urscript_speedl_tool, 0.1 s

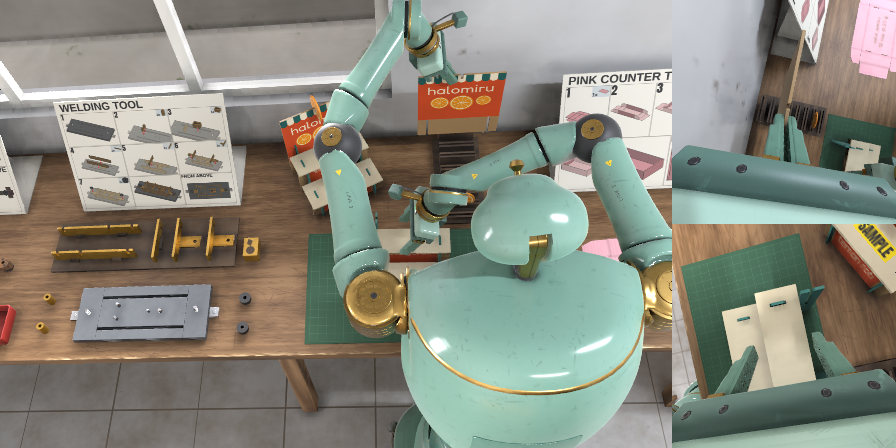R 25 1375 785, -42 91 5, 4 -4 100, 72. L 139 1168 1055, 46 89 5, -1 6 -100, 4. Base. Camera 1507, -8 86 51, 100 10 0

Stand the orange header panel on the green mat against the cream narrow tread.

speedl(in_tool([-0.065, -0.085, -0.148, 0.02, 0.31, 0.02]), a=5) # right
rq_move(88) # right
speedl(in_tool([-0.111, 0.177, -0.107, 0.00, 0.00, 0.00]), a=5) # left
rq_move(255) # left
set_base([0.000, 0.000, 0.00])
